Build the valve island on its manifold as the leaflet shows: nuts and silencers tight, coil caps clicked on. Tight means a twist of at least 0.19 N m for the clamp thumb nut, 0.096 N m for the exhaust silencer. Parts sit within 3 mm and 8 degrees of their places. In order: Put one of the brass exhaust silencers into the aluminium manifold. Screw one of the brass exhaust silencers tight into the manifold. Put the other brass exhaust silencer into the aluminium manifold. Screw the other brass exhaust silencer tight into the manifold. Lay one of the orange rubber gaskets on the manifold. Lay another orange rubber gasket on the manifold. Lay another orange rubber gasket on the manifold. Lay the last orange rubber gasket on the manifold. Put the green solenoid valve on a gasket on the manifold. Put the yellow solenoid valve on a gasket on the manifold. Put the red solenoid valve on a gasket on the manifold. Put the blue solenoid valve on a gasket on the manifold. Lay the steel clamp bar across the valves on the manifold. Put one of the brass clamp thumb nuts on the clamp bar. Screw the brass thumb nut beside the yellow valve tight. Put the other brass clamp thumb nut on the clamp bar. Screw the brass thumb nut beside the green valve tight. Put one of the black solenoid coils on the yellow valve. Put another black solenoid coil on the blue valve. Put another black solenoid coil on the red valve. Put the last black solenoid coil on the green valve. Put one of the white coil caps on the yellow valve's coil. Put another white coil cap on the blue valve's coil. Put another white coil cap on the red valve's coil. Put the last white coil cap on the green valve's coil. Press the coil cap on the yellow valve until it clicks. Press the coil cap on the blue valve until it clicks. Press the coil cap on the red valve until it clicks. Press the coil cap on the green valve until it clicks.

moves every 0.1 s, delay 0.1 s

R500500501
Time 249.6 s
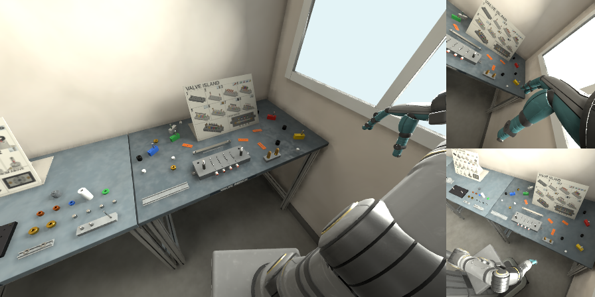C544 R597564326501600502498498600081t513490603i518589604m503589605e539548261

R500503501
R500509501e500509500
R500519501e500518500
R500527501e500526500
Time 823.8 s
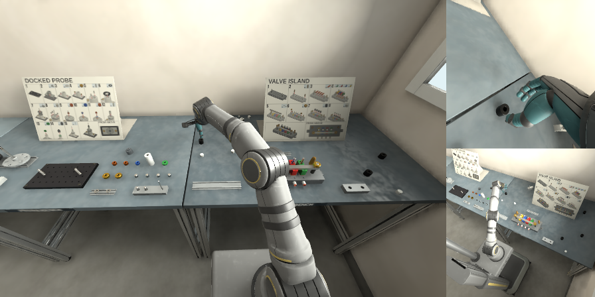C544 R473621404500600502473498596040t513513605i518565605m503565605e524573311

R500499501500500500500
hold
hold
hold
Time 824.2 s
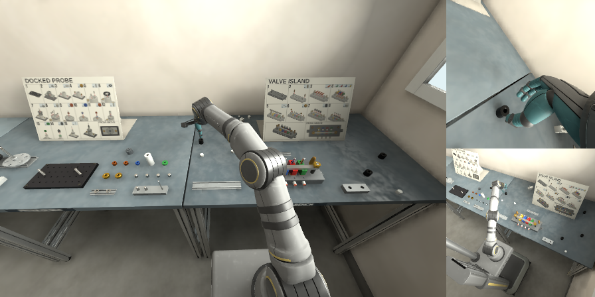C544 R473621404500600502473498596040t513513605i518565605m503565605e523574311

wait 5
R502499499
hold
hold
hold
hold
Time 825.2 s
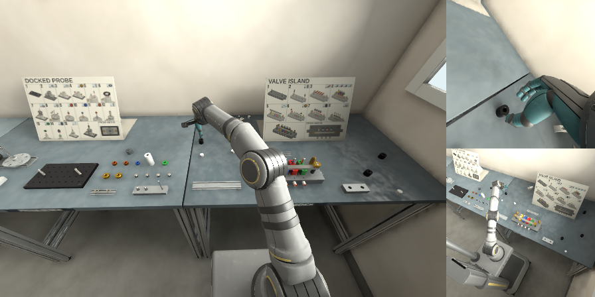C544 R473621404500600502473498596040t513513605i518565605m503565605e523574311

R501509501
R500518501
R500523501
R501521500
R501518500
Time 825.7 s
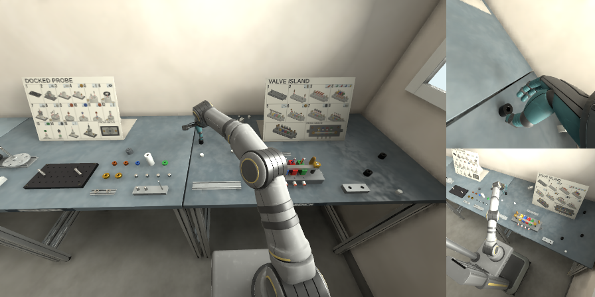C544 R473625404500600502473498596040t513513605i518565605m503565605e523575312

R501516500
R501513500
R501509499
R501505499
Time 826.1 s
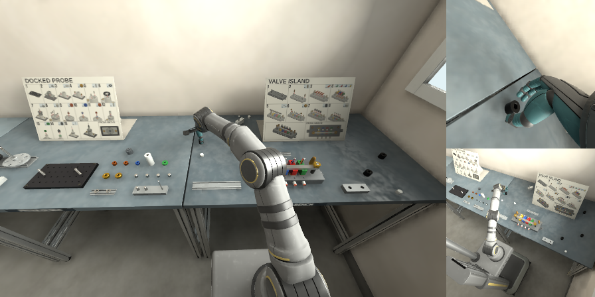C544 R473631404500600502473498596040t513513605i518565605m503565605e523575312

hold
hold
Rt500504500i500497500m500498500
Rt500506500i500495500m500495500
Ri500495500
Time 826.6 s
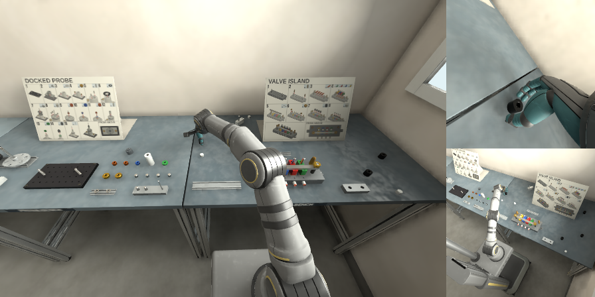C544 R473633404500600502473498596039t513514605i518565605m503565605e523575312

Rt500505500i500495500m500495500
Rt500505500i500495500m500495500
Rt500505500i500495500m500495500
Rt500505500i500495500m500495500
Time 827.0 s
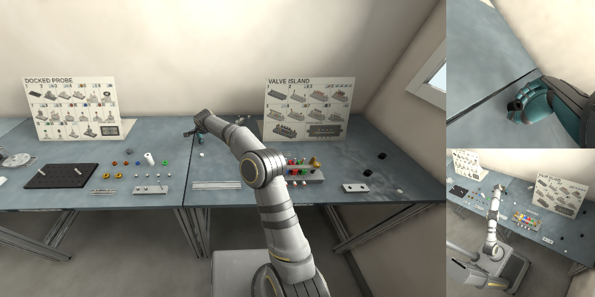C544 R473633404500600502473498596026t513520605i518559605m503559605e523575312

Rt500505500i500495500m500495500
Rt500503500m500495500
Rt500500499i500500499m500497500
Rt500506499i500496499m500500499
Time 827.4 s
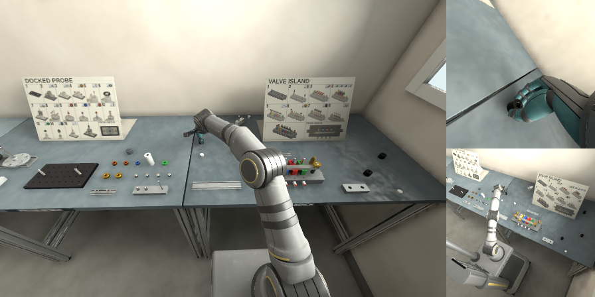C544 R473633404500600502473498596019t513523605i518554606m503554606e523575312

Rt501511497i500494498m501499499
Rt501512497
Ri500493498m500497499
hold
hold
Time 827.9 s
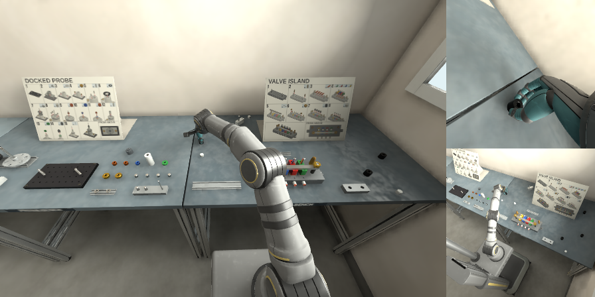C544 R473633404500600502473498596017t513525605i518554605m503554605e523575312

R503493498i499493498
R506487495
R515478487500501500500
R523473479500502500500
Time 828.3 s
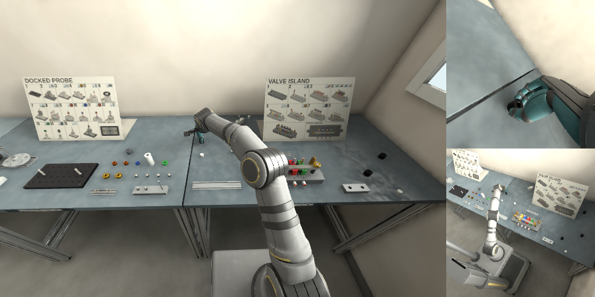C544 R474630403500600502473498596017t513525604i518554605m503554605e524574311

R533467470500503500500
R540465465500503500500t501510497i499492498m501496498
R547471460500504500500t501511497
R552479458499505500500
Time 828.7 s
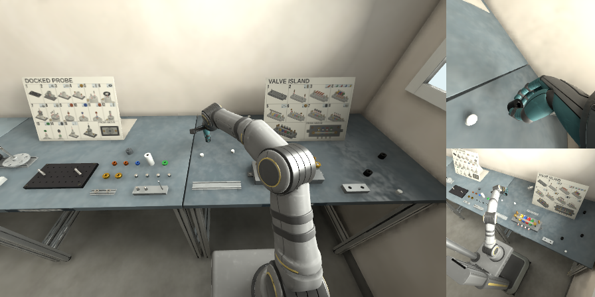C544 R484620394500600503476497597017t513525604i518554605m503554605e530563302

R556486456499505500500
R559488457499505500500
R561489459499506500500
R561489461499506500500
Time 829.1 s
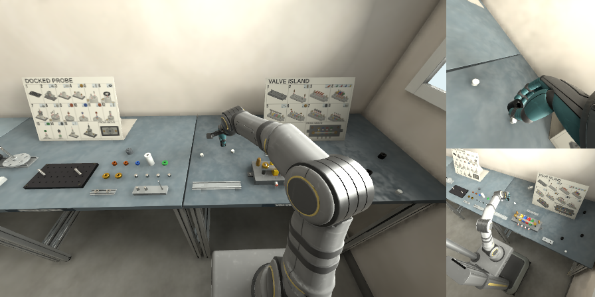C544 R503615379500600503482497598017t513525604i518554605m503554605e537552283

R563490464499506500500
R563490467499506499500
R564490470499506499500
R564491473499506500500
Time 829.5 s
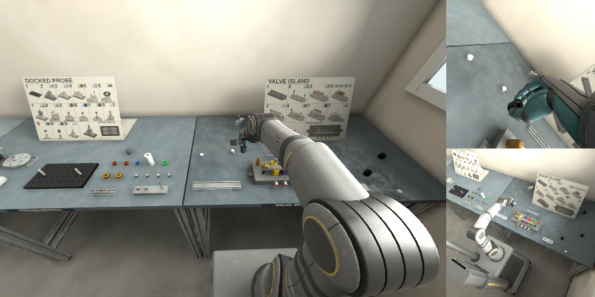C544 R526611366501600503490497599017t513525604i518554605m503554605e535548262

R563492476499506500500
R560493480499506500500
R549496485499505500500
R537500491500504500500
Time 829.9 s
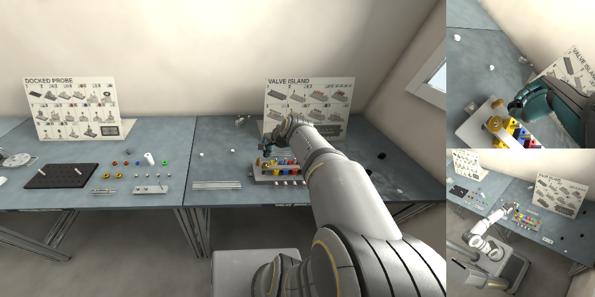C544 R544609359500600502496498600017t513525604i518554605m503554605e534548256

R522502495
R511501499
R504500500
R501500501499500499500
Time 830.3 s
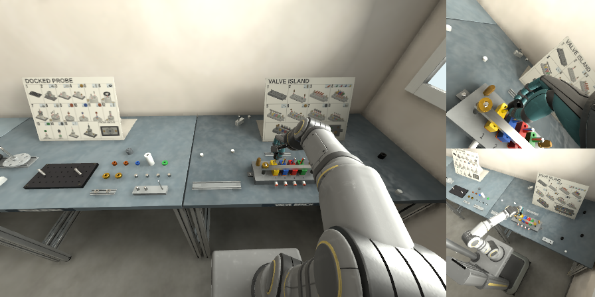C544 R551609357500600503498497600017t513525604i518554605m503554605e535548255

hold
hold
hold
hold
hold
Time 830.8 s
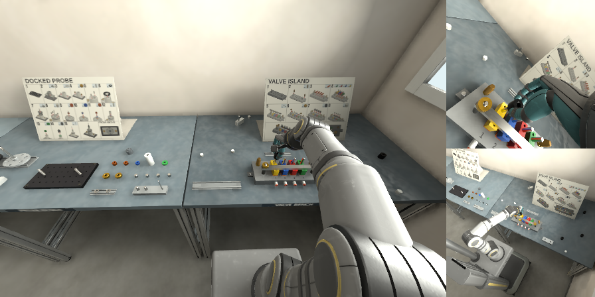C544 R551609357501600502498498600017t513525604i518554605m503554605e535548255

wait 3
R500500501
hold
hold
R499500501
R499500502
R499503502
R500507502
R500510500
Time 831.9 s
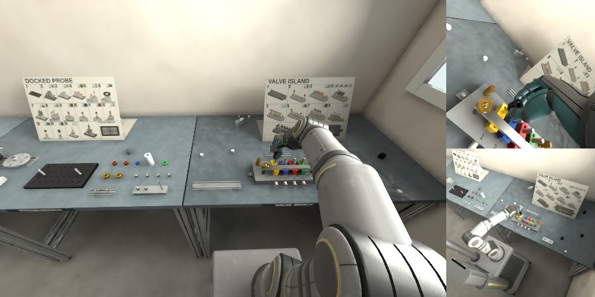C544 R551610357501600502498498600017t513525604i518554605m503554605e535548256

R500511500
R500511500
R500512501
R501512501
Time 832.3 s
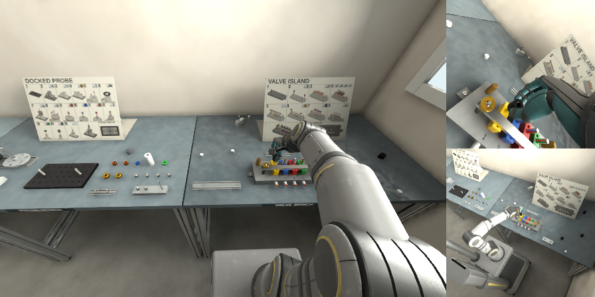C544 R551613357501600502498498600017t513525604i518553605m503554605e535548256

R501512500
R501510500
R501507501t500508498i500495498m500497499
R500504501
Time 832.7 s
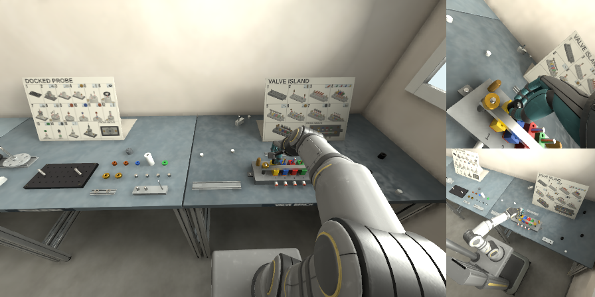C544 R551617357501600502498498600017t513525604i518553605m503554605e535548257

hold
Rt500504499i500498500m500499500
Rt500505499
Rm500498500
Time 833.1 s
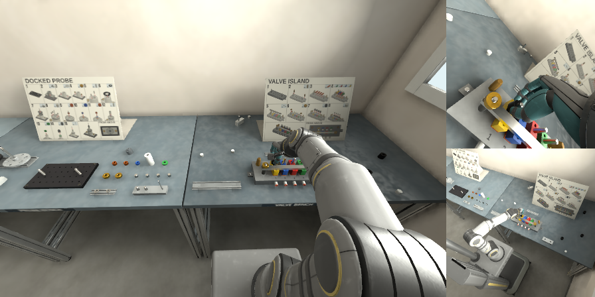C544 R551618357501600502498498600012t513527604i518551604m503553604e536548258

Rt500506498i500496499
Rt500507498
hold
hold
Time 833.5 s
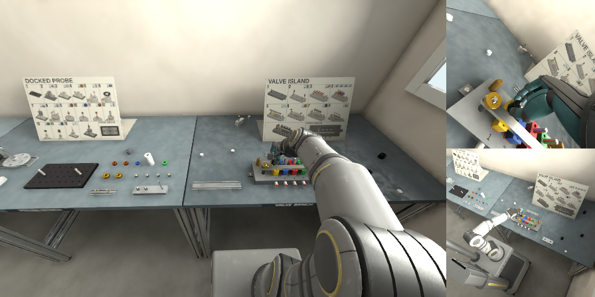C544 R551618357501600502498498600015t513526604i518552605m503555605e536548258

hold
Rt500503499i500499499m500499499
Rt500499500i500501500m500501500
Ri500501500
